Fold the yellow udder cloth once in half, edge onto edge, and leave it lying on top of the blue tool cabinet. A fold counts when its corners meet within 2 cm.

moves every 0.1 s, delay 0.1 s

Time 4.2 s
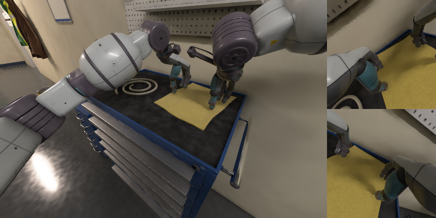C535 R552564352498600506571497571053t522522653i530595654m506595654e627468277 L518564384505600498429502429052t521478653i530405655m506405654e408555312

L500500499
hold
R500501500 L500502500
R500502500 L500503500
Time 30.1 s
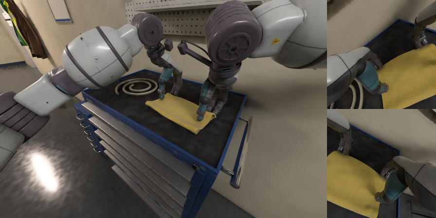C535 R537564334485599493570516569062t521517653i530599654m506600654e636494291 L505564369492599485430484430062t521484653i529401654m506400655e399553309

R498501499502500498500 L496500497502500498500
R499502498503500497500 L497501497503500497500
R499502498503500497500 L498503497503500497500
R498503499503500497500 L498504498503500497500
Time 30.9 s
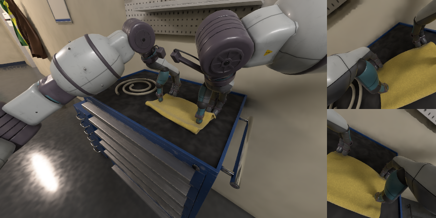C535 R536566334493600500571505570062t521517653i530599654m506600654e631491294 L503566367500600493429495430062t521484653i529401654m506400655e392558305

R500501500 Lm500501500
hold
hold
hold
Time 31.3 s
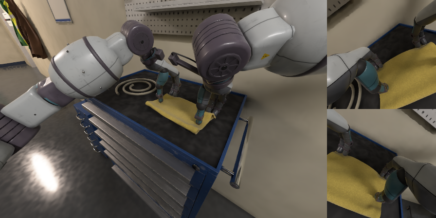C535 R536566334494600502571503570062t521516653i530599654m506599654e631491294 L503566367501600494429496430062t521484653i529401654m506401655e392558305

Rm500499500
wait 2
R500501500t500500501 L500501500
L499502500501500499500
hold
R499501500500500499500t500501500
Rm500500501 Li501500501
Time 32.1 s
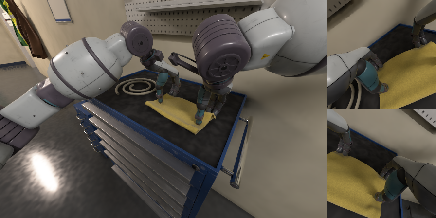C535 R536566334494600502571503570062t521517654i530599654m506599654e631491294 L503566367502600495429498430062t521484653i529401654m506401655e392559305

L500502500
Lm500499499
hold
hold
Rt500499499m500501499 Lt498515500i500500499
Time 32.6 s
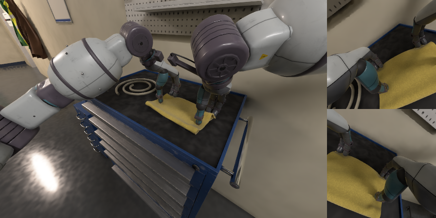C535 R536566334495600502571503570061t521517654i530599654m506599655e630491294 L503566367502600495429498430062t521484653i530401655m506401654e392559305

hold
Lt498513499
hold
hold
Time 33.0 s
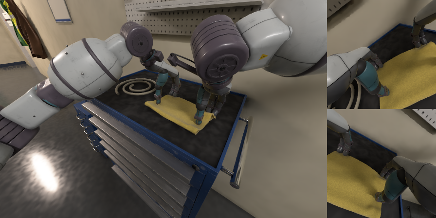C535 R536567334495600502571503570062t521517653i530599654m506600654e630491294 L503566367502600495429498430076t519498653i530401654m506400653e392559305

hold
Rt500500501m501500501
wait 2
Lt499503501
hold
Rm499500500 Lt499504500
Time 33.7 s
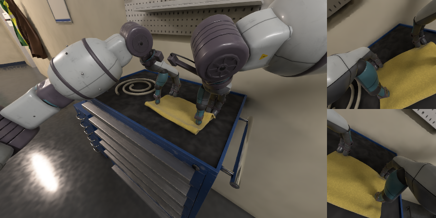C535 R536567334495600502571503570062t521517654i530599654m507599655e630491294 L503566367502600495429498430080t518501653i530401654m506400653e392559305

Lt499506499
hold
hold
hold
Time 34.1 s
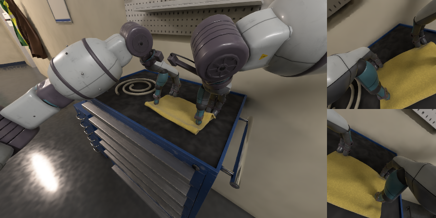C535 R536567334495600502571503570062t521517654i530599654m506599655e630491294 L503566367502600495429498430086t517507653i530401654m506400653e392559305

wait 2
Rt498485499
hold
Rt498486499
Rt499493500
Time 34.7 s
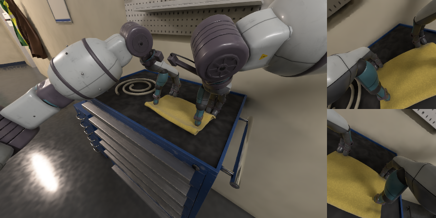C535 R536567334495600502571503570074t520505653i530599654m506599655e630491294 L503566367502600495429498430086t517507653i530401654m506400653e392559305

hold
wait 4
R500500500 L500499501
R501498501 L500497501
R501496501 L501495501
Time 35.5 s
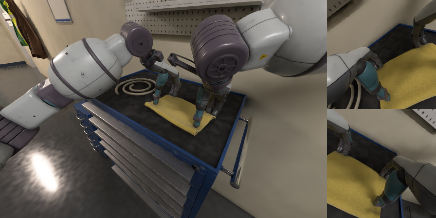C535 R536566334495600502571502570078t519500653i530599654m506599655e630490294 L503566367502600495429498430086t517507653i530401654m506400653e392559305

R501493500 L501493501
R501490500 L501490501
R500500500 L500500500
hold
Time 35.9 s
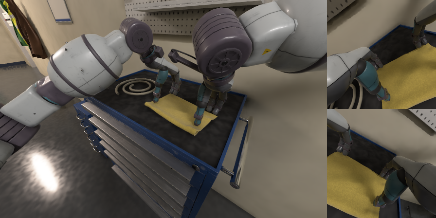C535 R537563334495600502571503570079t519500653i530599654m506599655e631489293 L504563368502600495429498430086t517508653i530401654m506400654e392558305

hold
hold
hold
R500497499 L500497499
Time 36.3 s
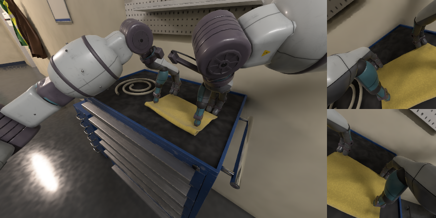C535 R536565334495600502571503570079t519500653i530599654m506599655e630490293 L504565368502600495429497430086t517508653i530401654m506400654e392558305

R500495500 L500495499
R500491501 L500491500
R500488500 L500488500
R500484499 L499484501
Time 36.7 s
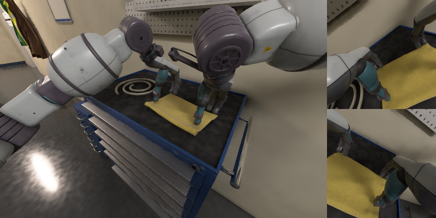C535 R536562334495600502571503570079t519500653i530599654m506599655e631488292 L504562368502600495429497430086t517508653i530401654m506400654e393557305

R501482497e501488491 L498482501
R502481497e500482486 L498481502
R503481497 L498481502
R503483498 L497483502
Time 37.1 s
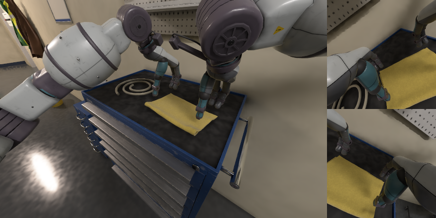C535 R537556333495600502571503570079t519500653i530599654m506599655e631484289 L503556368502600495429497430086t517508653i530401654m506400654e393553306

R502486498 L497486503
R501492499 L499492502
hold
hold
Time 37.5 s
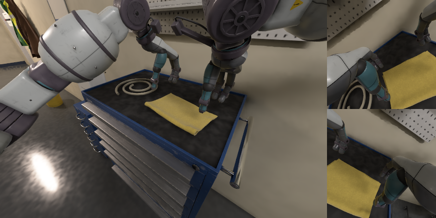C535 R538550332495600502571503570079t519500653i530599654m506599655e632481286 L502550369502600495429497430086t517508653i530401654m506400654e394550307

hold
hold
R501498499t502507500i500510500m500510500 L499498501t504489501i500486501m500487501
R502495498t502503500i500513500m500513500 L498495501t504493501i500482501m500483501
R503490497t502498500i500514500m500514500e502491490 L496490502t503499500i500483500m500483500
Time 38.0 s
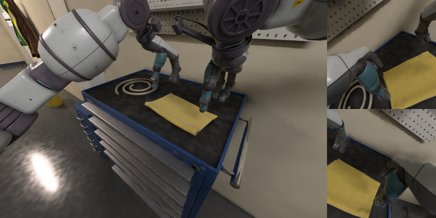C535 R538550332495600502571503570081t520504653i530605655m506605655e632481285 L502549369502600495429497430088t519502653i530393655m506393654e394550307

R504485495t501492500i500512500m500512500e501484484 L494487502t501508500i500488499m500487500
R505481493t501490500i500510500m500511499e503486482 L492482502t500510499i500489499m500489500
R506479492t500490500i500507501m500511500e505491484 L492479502t500510498i500494500m500490500
R508478492t500490499i500507500m500511500e505489481 L492477503i500496500
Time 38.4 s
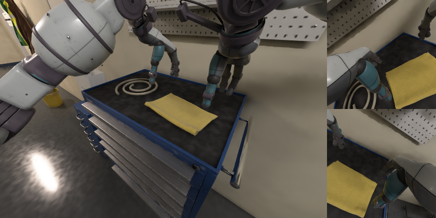C535 R540542330495600502571503570110t521493653i530623655m505623655e634476278 L499542370502600495429498430117t521510653i530373654m506373655e394546308

R508476491i500507499e504484477 L492476505i500497499
R507477490e504487479 L491477504
R506478490 L491478503
R506481493e503491484 L492482503
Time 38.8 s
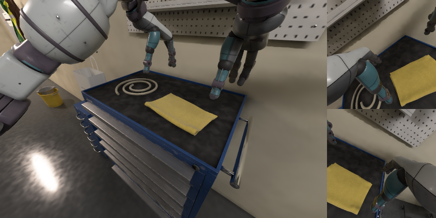C535 R543533326495600502571503570119t521487652i530628654m505630655e636471270 L495532372502600495429498430119t521514652i530374655m506370654e394540308

R505484496e500487482 L494485503
R503489497e499490486 L496490502
R502493497e500496493 L497494500
L499497500
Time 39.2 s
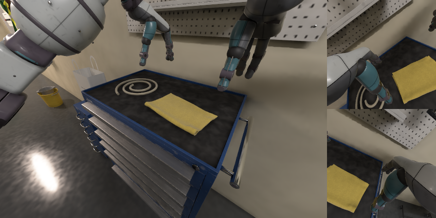C535 R545528324495600502571503570119t521486652i530628654m505630655e636468265 L493528373502600495429497430119t521514652i530374655m506370654e395537308

hold
hold
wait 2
L500499500
hold
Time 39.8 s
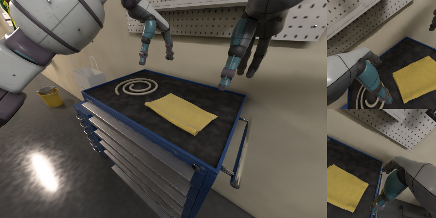C535 R545528324495600502571503570119t521486652i530628654m505630655e636468264 L493528372502600495429497430119t521514652i530374655m506370654e395537308

hold
hold
hold
hold
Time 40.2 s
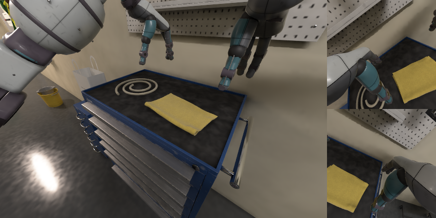C535 R545528324495600502571503570119t521486652i530628654m505630655e636468264 L493527373502600495429497430119t521514652i530374655m506370654e395537308

hold
hold
hold
hold
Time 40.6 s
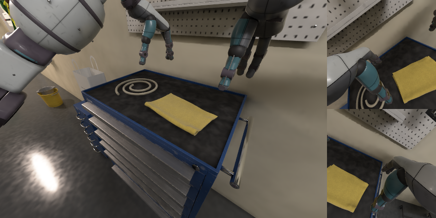C535 R545528324495600502571503570119t521486652i530628654m505630655e636468264 L493527373502600495429497430119t521514652i530374655m506370654e395537308

done
